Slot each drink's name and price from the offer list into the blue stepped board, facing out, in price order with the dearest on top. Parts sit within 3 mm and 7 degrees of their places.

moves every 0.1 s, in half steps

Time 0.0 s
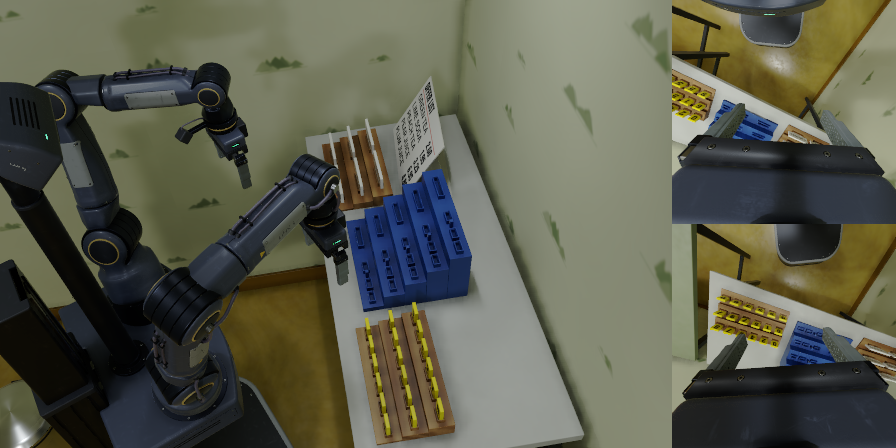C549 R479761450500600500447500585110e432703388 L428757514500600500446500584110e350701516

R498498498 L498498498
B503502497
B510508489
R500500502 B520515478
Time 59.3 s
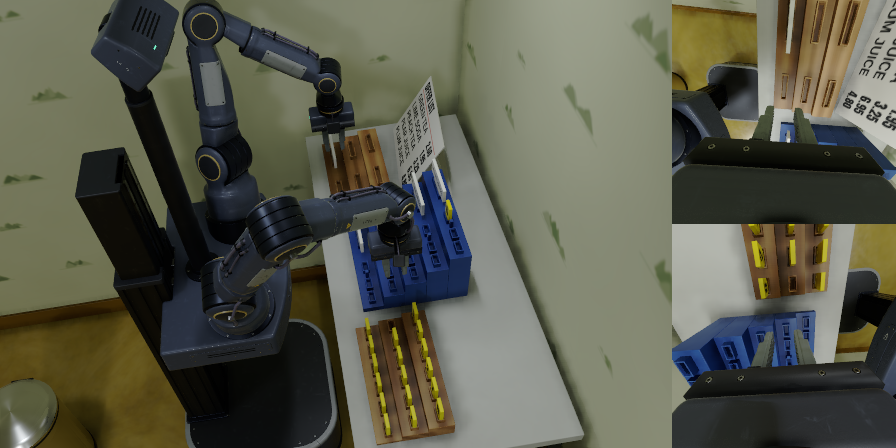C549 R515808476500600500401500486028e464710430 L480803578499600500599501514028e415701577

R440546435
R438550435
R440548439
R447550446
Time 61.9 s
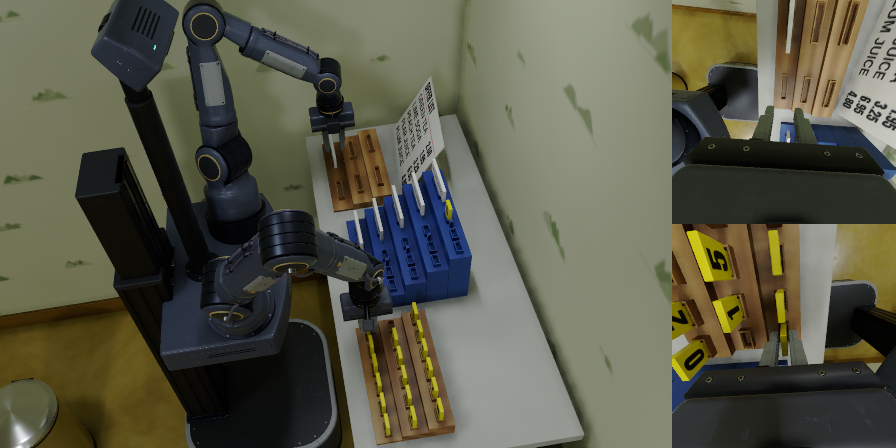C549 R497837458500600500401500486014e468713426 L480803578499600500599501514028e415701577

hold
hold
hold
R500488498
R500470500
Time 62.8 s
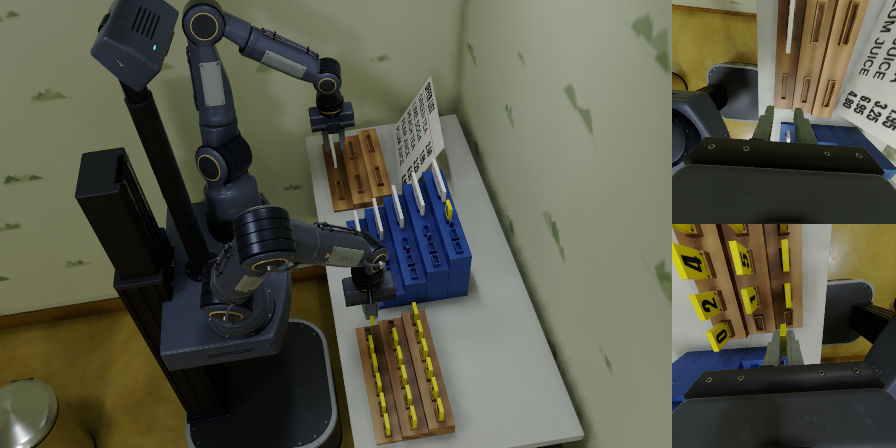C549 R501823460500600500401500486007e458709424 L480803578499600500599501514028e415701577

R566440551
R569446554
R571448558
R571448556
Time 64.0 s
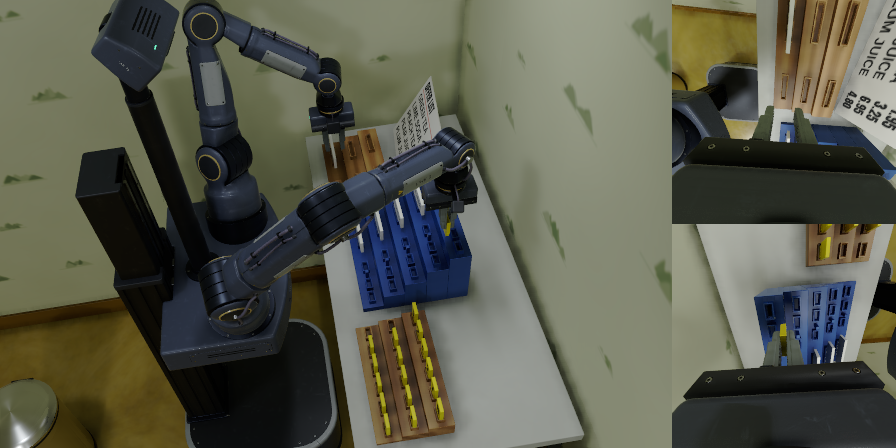C549 R546790496499600500401499486007e485722448 L480803578499600500599501514028e415701577

R527512521
R511518507
R502514500
R498510498
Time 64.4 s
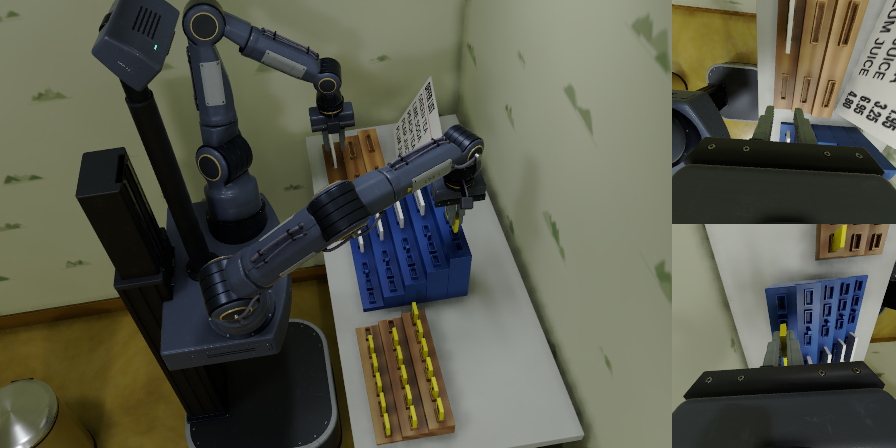C549 R550793499500600500401500486007e488725451 L480803578499600500599501514028e415701577

R498506498
hold
hold
hold
R500500498
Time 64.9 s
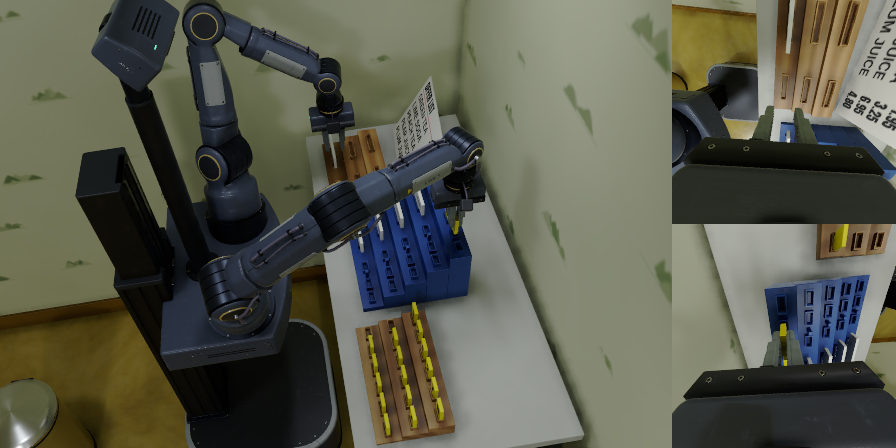C549 R550794499500600500401500486007e488725451 L480803578499600500599501514028e415701577

R500502498500502500500
R498506498
R498510500
R498512500
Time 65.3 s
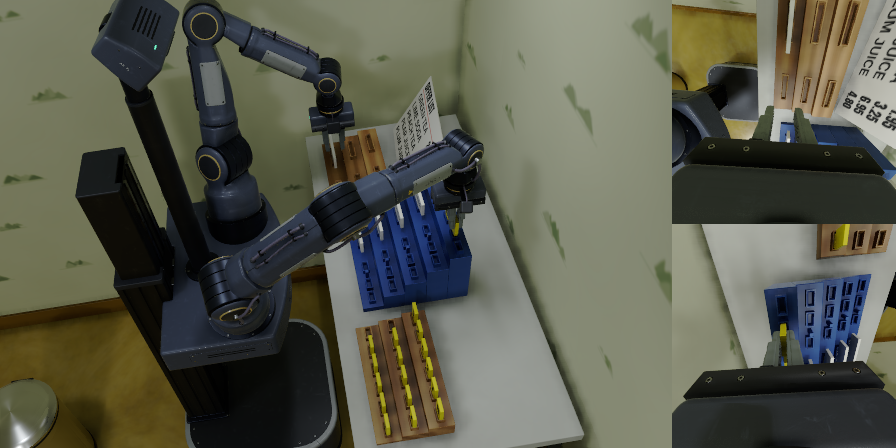C549 R550796499500600500401500487007e489726451 L480803578499600500599501514028e415701577

R498514498
R498514498 L498498498
R498514496
R500508496
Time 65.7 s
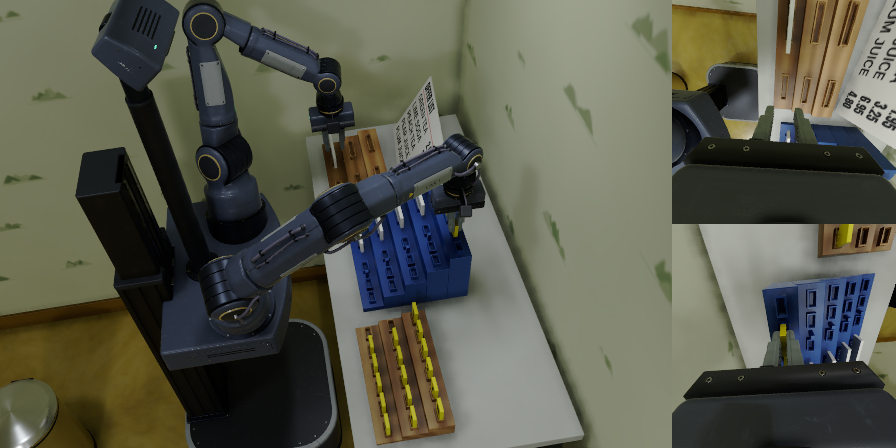C549 R550799499500600501401500487007e489726451 L480803578499600500599501514028e415701577

R500504496
hold
hold
R500500496500500500521
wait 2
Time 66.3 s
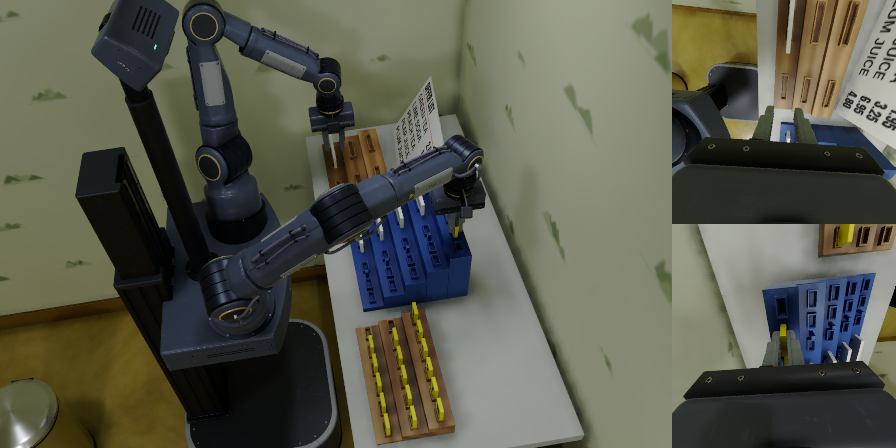C549 R550799499500600501401500487015e490726451 L480803578499600500599501514028e415701577

R498500498
hold
hold
R498494500
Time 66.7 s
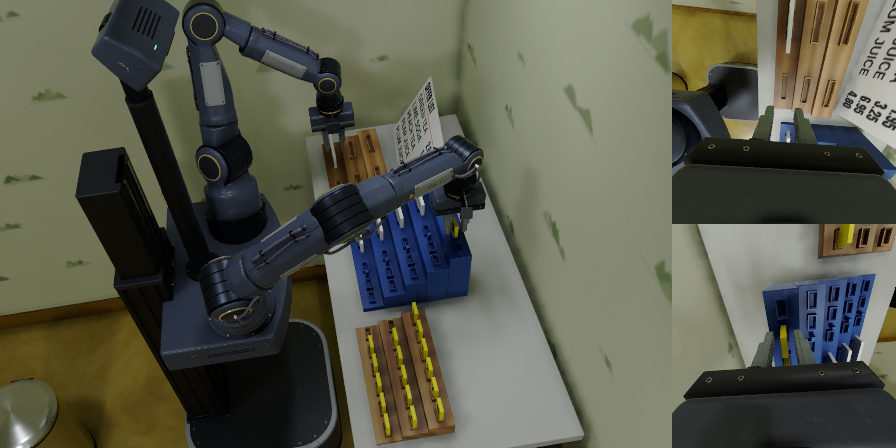C549 R550799498500600501401500487028e490726451 L480803578499600500599501514028e415701577

R498472500
R496446496
R488428483
R478428468
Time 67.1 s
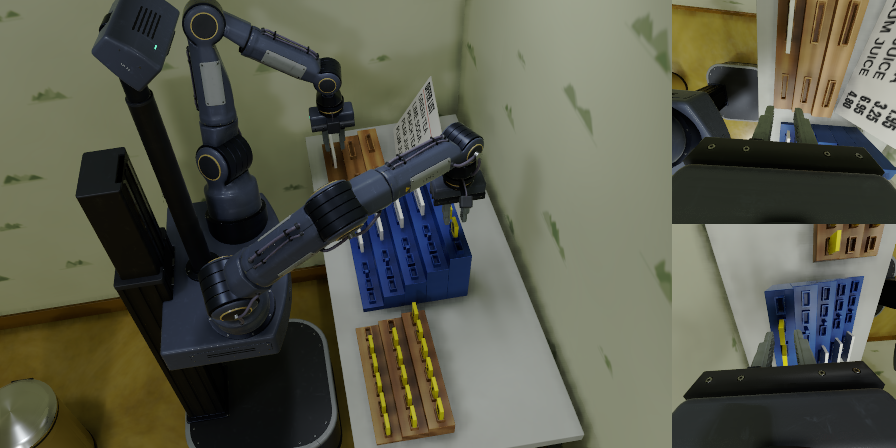C549 R549787496500600501401500487028e487724450 L480803578499600500599501514028e415701577

R467462443
R457506425
R452530415
R450536417
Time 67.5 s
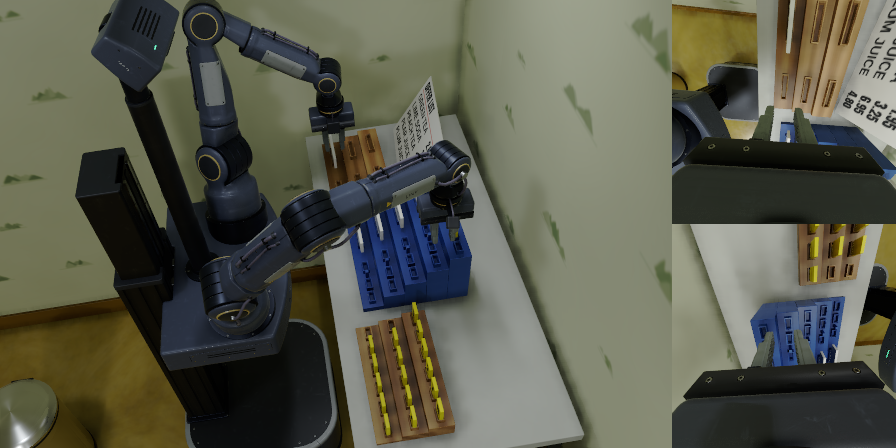C549 R541788483500600501401500487028e477716438 L480803578499600500599501514028e415701577

R450538417e455484443
R452538417
R452538417
R452538419
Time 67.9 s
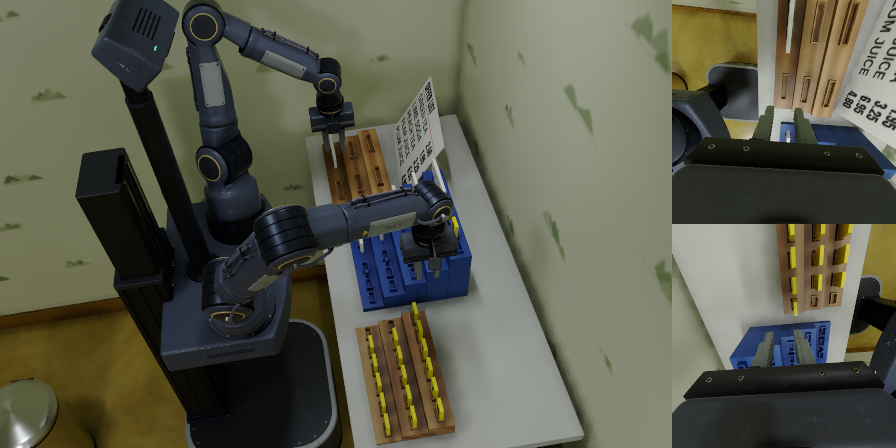C549 R530798463500600501401500487028e467713427 L480803578499600500599501514028e415701577

R452542417
R452542419
R452544419
R453544423
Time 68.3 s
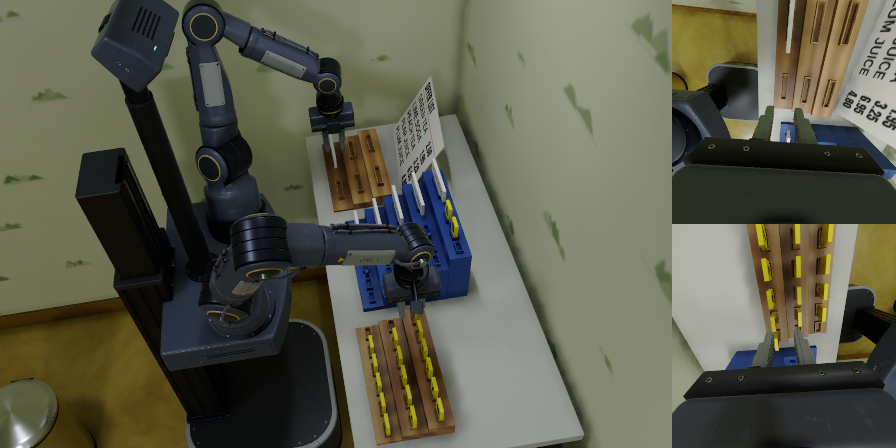C549 R520807445500600501401500487028e457710421 L480803578499600500599501514028e415701577

R460550436498498500500
R468558451
R480560470500500500500
R490554487
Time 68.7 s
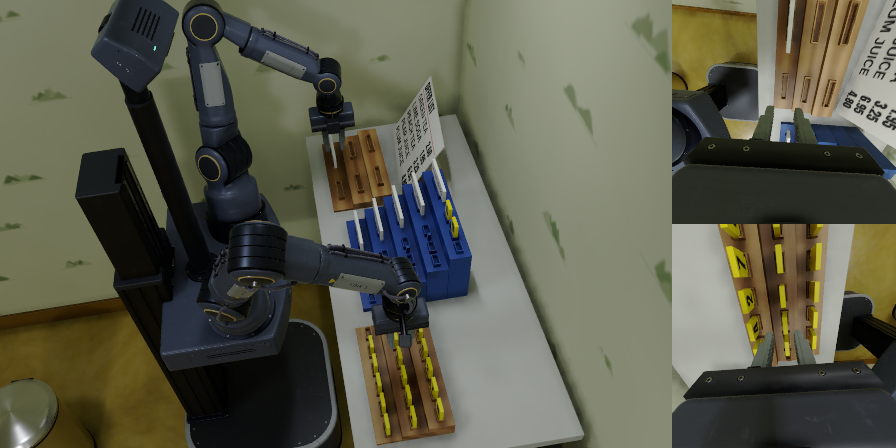C549 R514820436500600501401500486028e456711418 L480803578499600500599501514028e415701577

R495538495
R498522498
hold
hold
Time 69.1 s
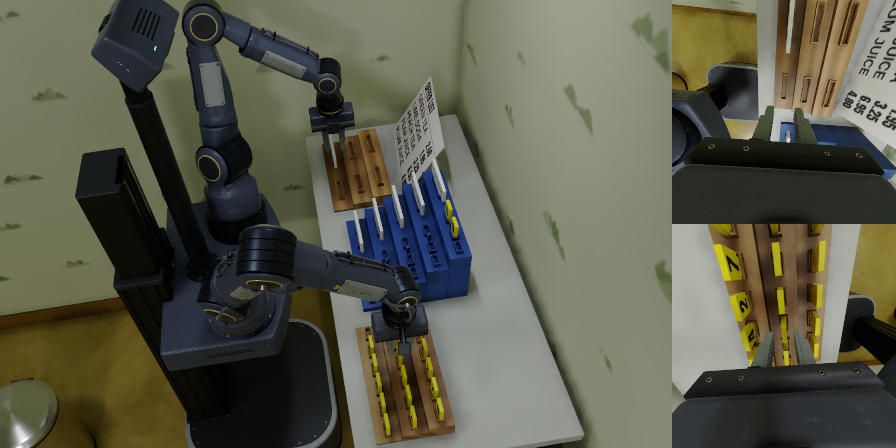C549 R514824436500600501401500486028e459713417 L480803578499600500599501514028e415701577

hold
hold
R498516500
R498530500
R498532500
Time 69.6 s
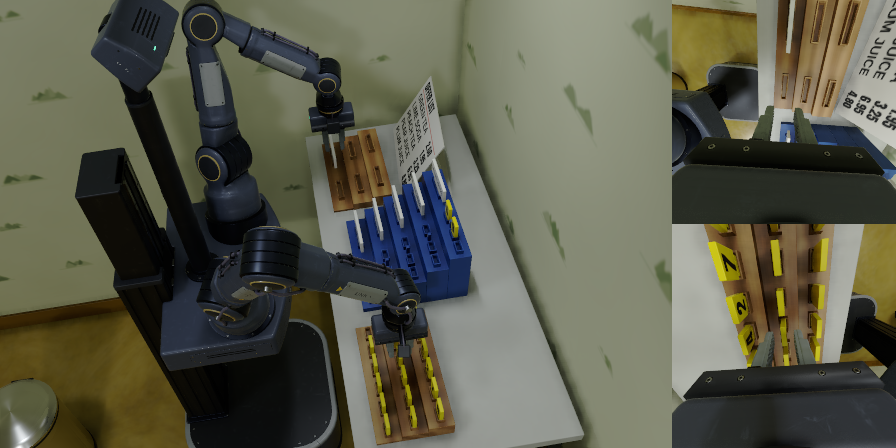C549 R514827436500600500401500486028e462714417 L480803578499600500599501514028e415701577

R498526500
R498520502
R500512502
R500508500
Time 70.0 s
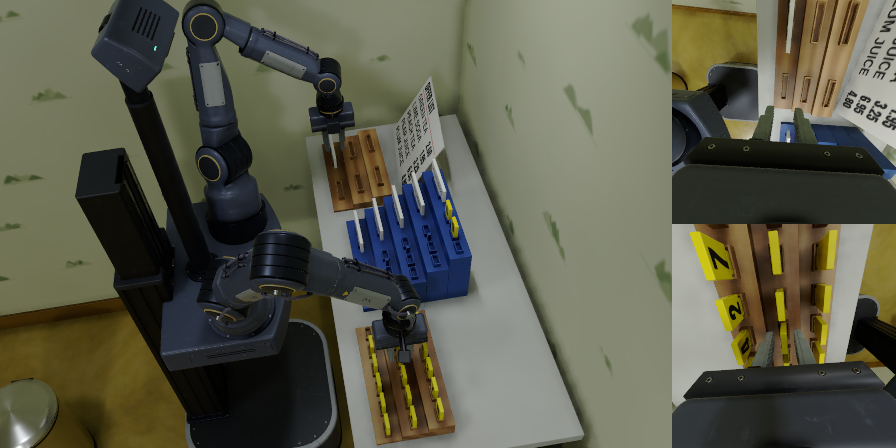C549 R514832436500600501401500486028e465716417 L480803578499600500599501514028e415701577

hold
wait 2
R498498500500500500472
hold
hold
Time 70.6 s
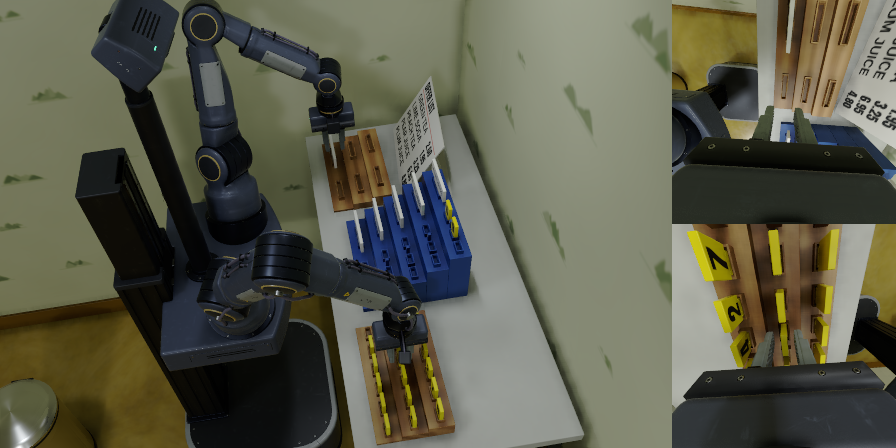C549 R514833436500600501401500486028e465716417 L480803578499600500599501514028e415701577

hold
hold
hold
hold
hold
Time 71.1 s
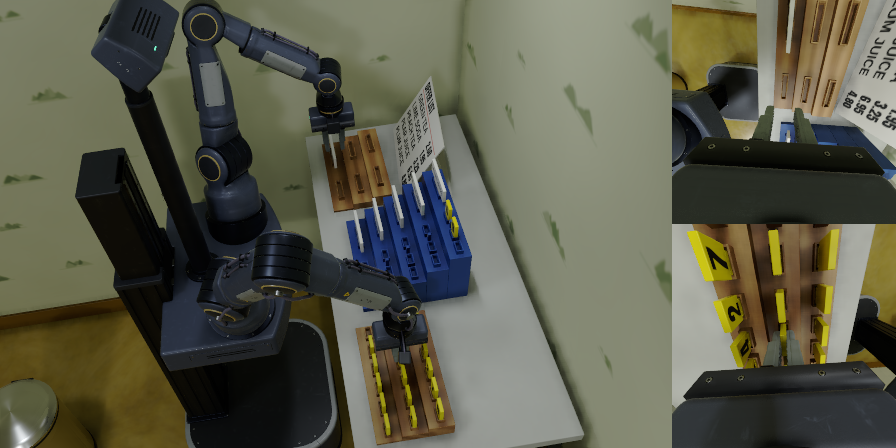C549 R514833436500600501401500486007e465716417 L480803578499600500599501514028e415701577

R498490500
R498472498
R500448502
R503428508
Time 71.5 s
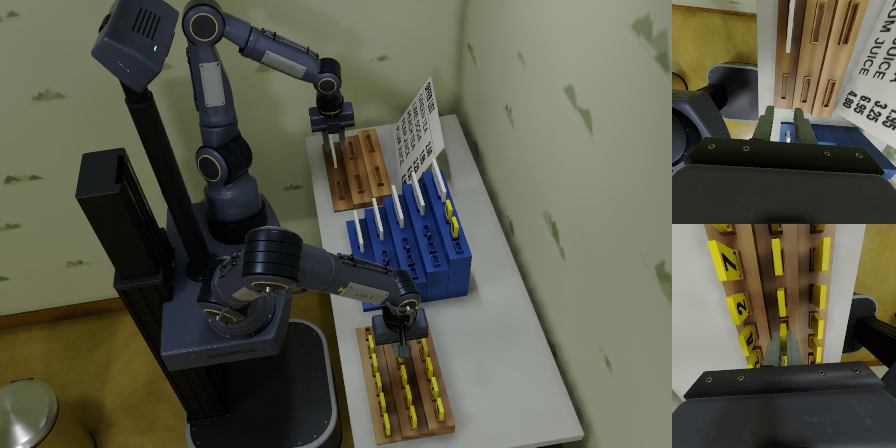C549 R515827436500600501401500486007e462714417 L480803578499600500599501514028e415701577

R515418522
R527422543
R539430560
R546442569
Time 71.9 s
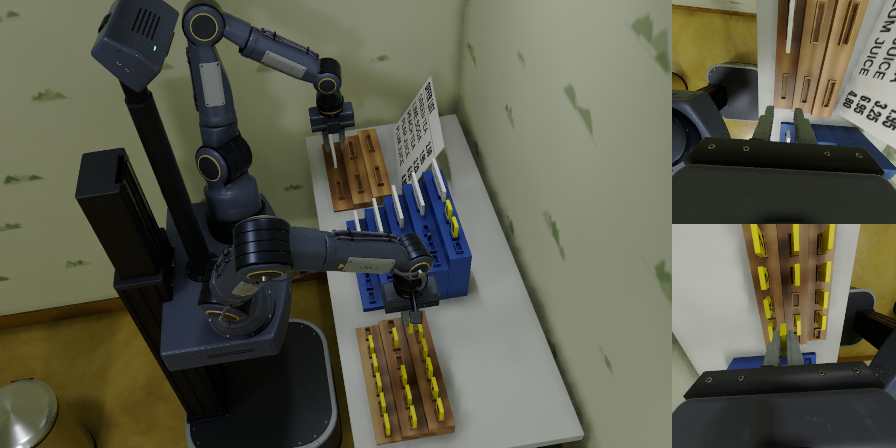C549 R522809446500600500401500486007e458711420 L480803578499600500599501514028e415701577

R549450573
R551452577
R552452579
R551456575
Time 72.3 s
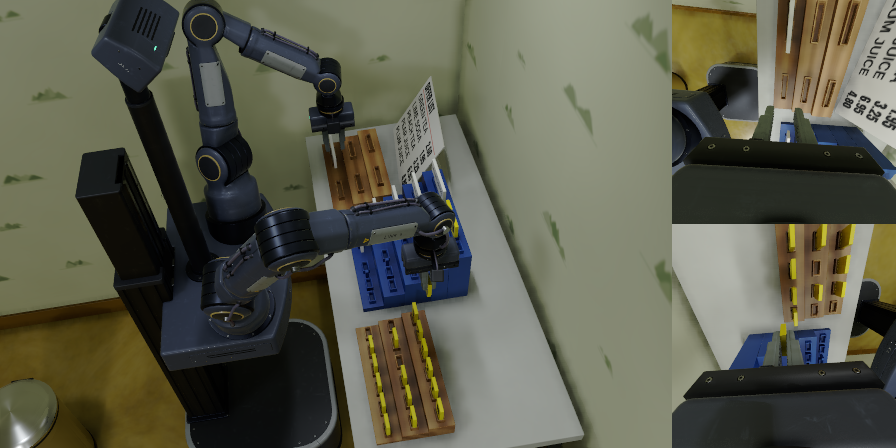C549 R532800460499600500401499486007e467713426 L480803578499600500599501514028e415701577

R553456576
R553460578
R556460580
R555464578
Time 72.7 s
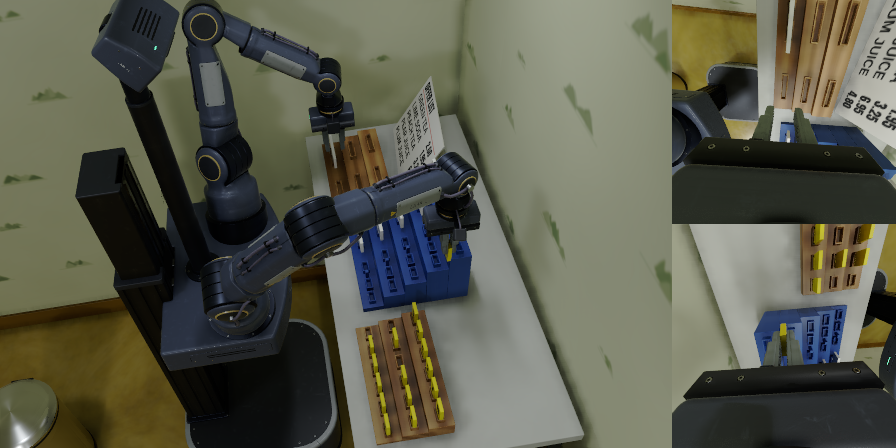C549 R545790480499600500401499486007e479718436 L480803578499600500599501514028e415701577

R546478567
R532504549
R520520530
R507520511
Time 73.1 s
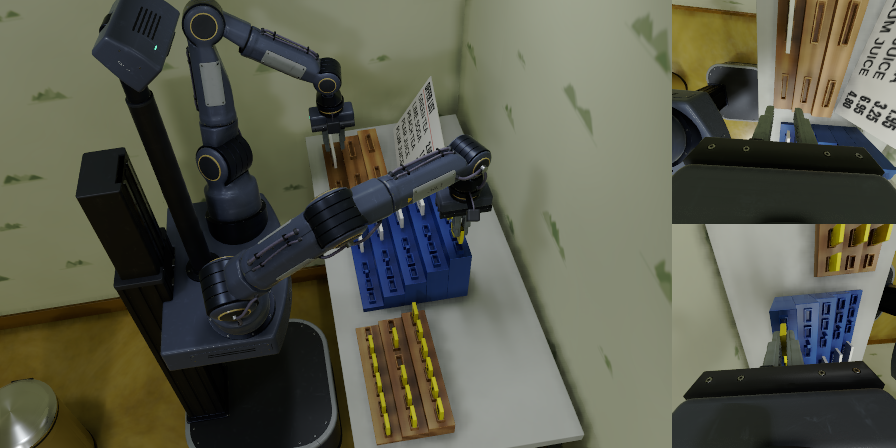C549 R552791489499600500401499486007e487724446 L480803578499600500599501514028e414701577

R500514500
R496510496
R498508498
hold
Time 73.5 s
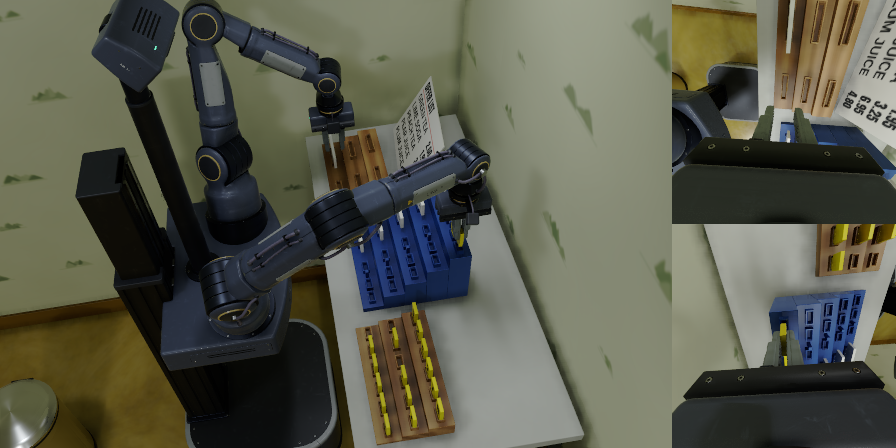C549 R552794489500600501401500486007e487724446 L480803578499600500599501514028e414701577

hold
hold
R496500498
R498502496
R498506496
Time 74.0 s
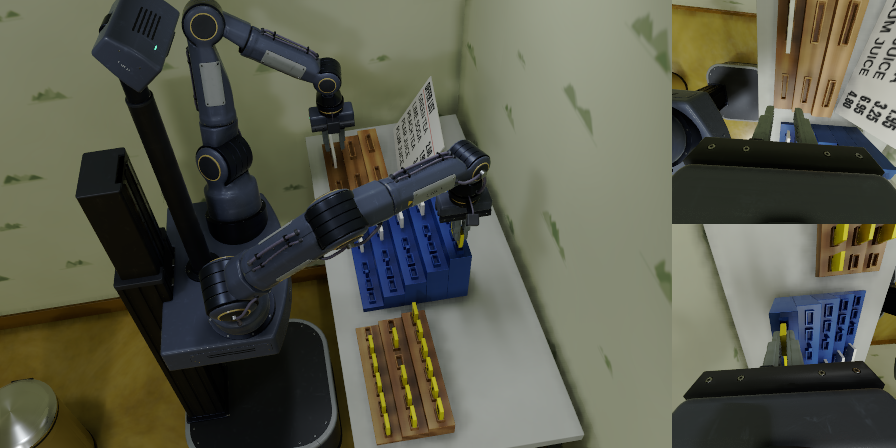C549 R552794489500600500401500486007e487724446 L480803578499600500599501514028e414701577

R498510498
R498512500
R498514500
R498514498
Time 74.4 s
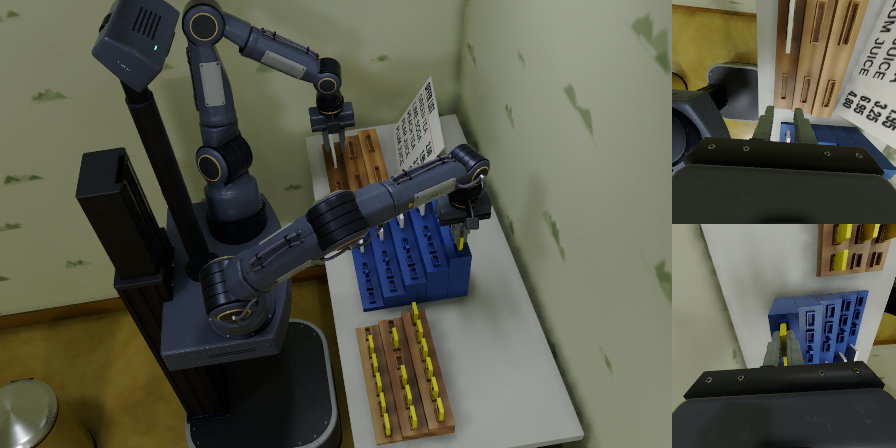C549 R552797489500600501401500486007e488725445 L480803578499600500599501514028e414701577

R498514498
R498510498
R498504498
hold
hold
R498500498500500500521
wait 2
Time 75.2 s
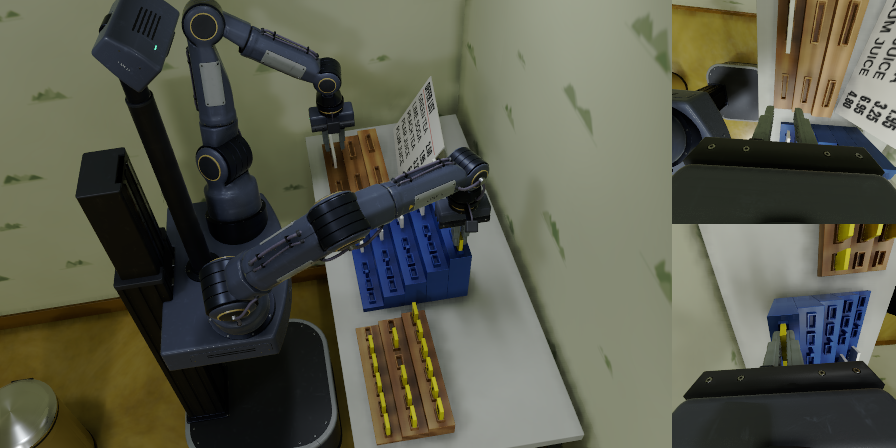C549 R552799489500600501401500486007e488725445 L480803578499600500599501514028e414701577

hold
hold
hold
hold
hold
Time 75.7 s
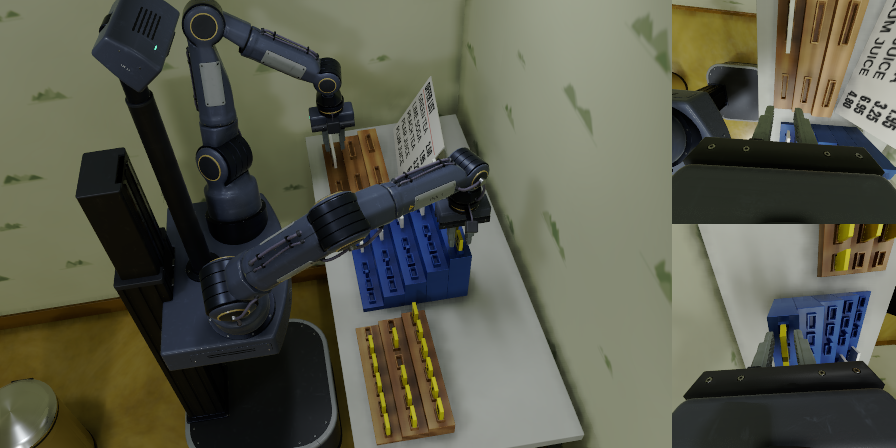C549 R552799489500600501401500486028e488725445 L480803578499600500599501514028e414701577

R498482498
R500456498
R495434489
R482426466
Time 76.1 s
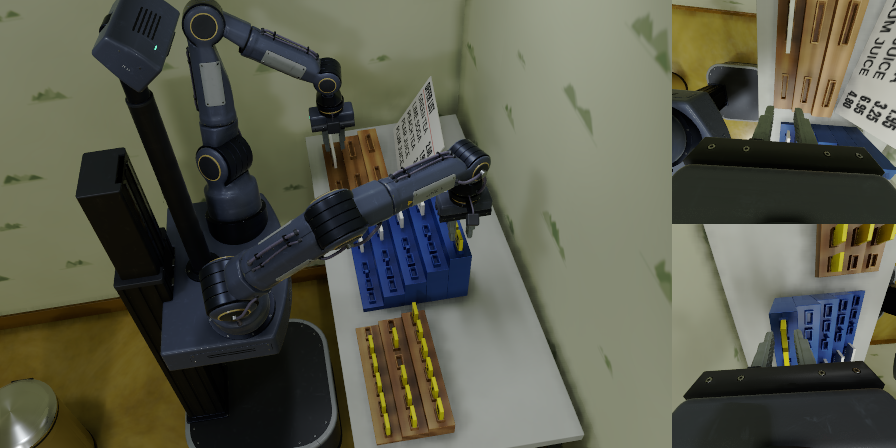C549 R551791488499600501401500486028e486723445 L480803578499600500599501514028e414701577

R471444439
R460482416
R455514405
R454532403
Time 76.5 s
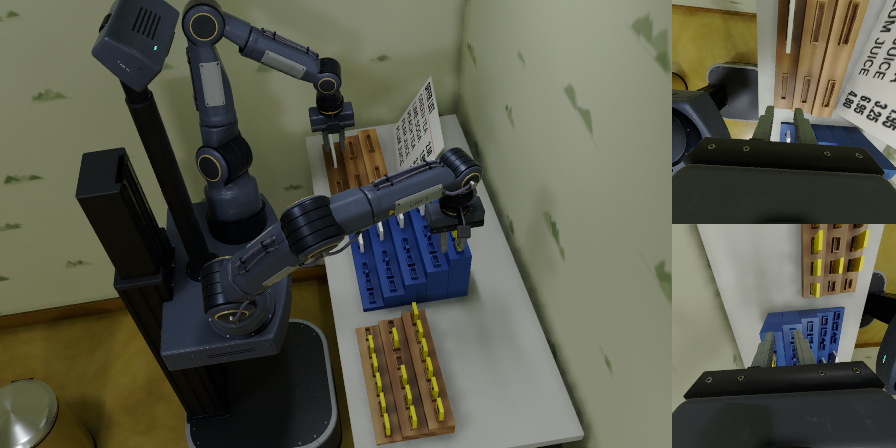C549 R544786472500600501401500486028e476716434 L480803578499600500599501514028e415701577

R457542408
R459550410
R460558416
R460564420
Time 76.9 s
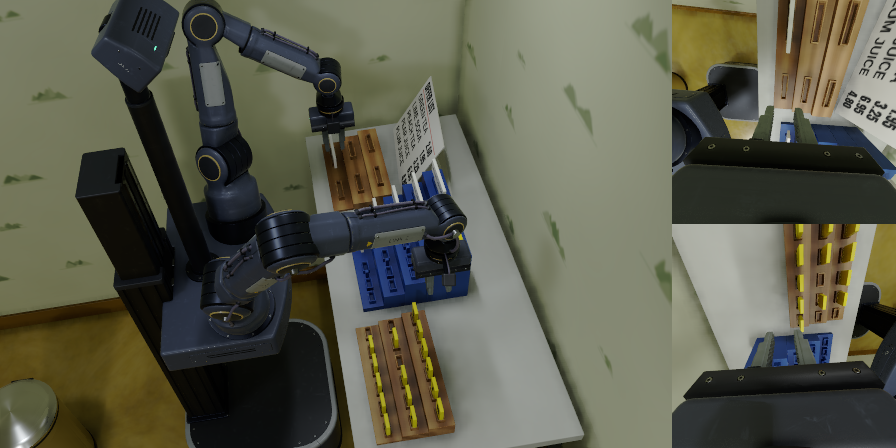C549 R535797452500600501401500486028e466713424 L480803578499600500599501514028e415701577

R463568428
R468572437e493508471
R476570452
R487562473
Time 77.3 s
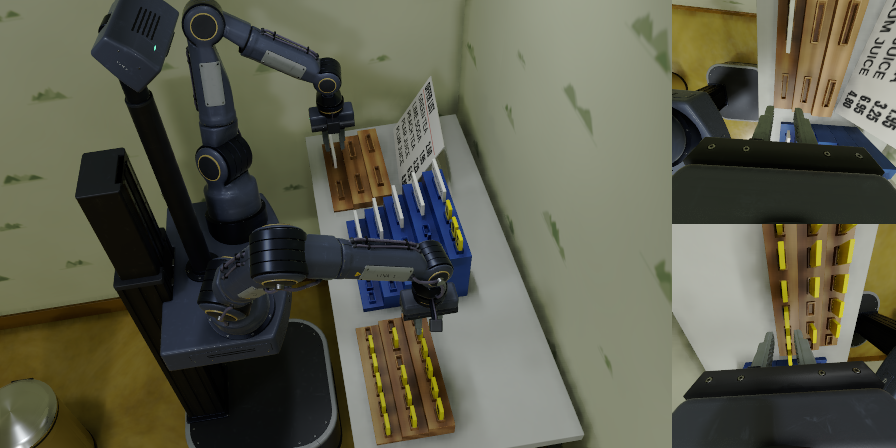C549 R529811440500600501401500486028e464715419 L480803578499600500599501514028e415701577

R493546489
R496530498
R498514500
hold
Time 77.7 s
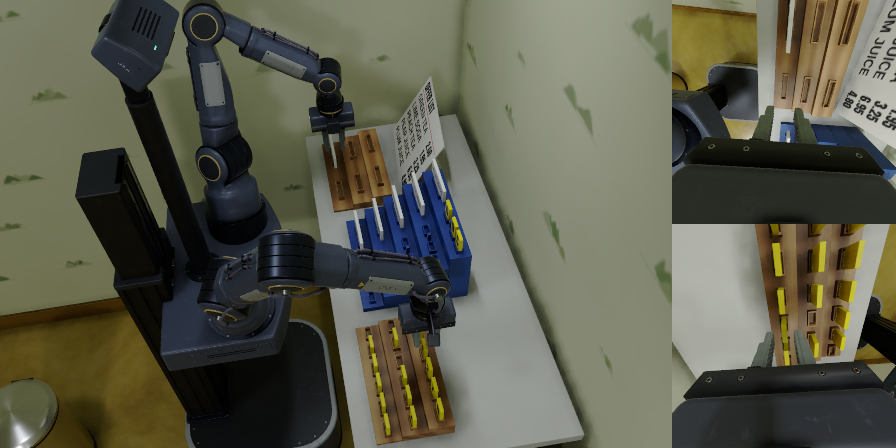C549 R528820437500600501401500486028e467717418 L480803578499600500599501514028e415701577

hold
hold
hold
R498514500
R498528500
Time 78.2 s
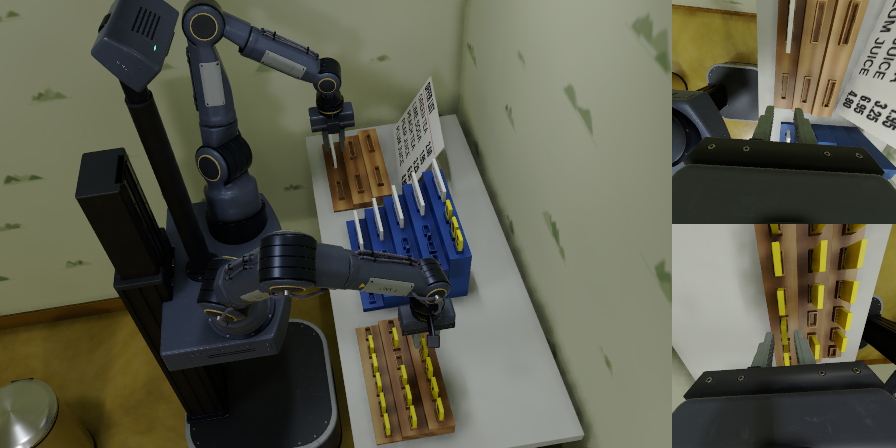C549 R528823438500600501401500486028e468717418 L480803578499600500599501514028e415701577

R498532500
R498526500
R498520500
R498514500
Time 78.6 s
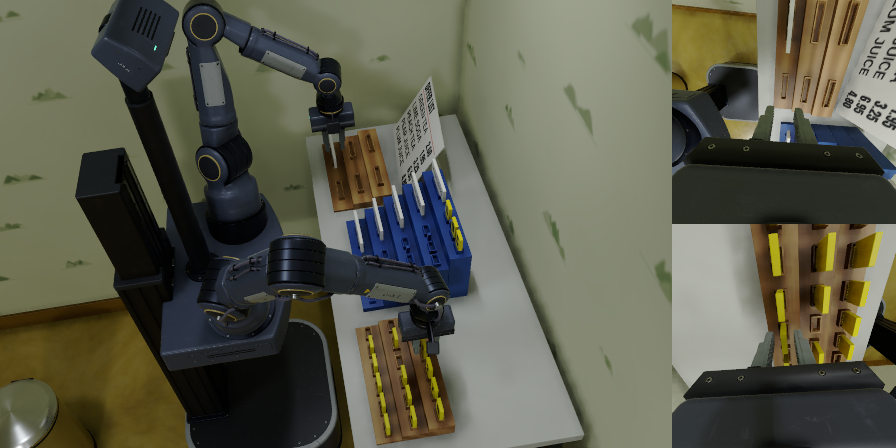C549 R528828438499600501401500486028e471719417 L480803578499600500599501514028e415701577

hold
R498502500
hold
hold
hold
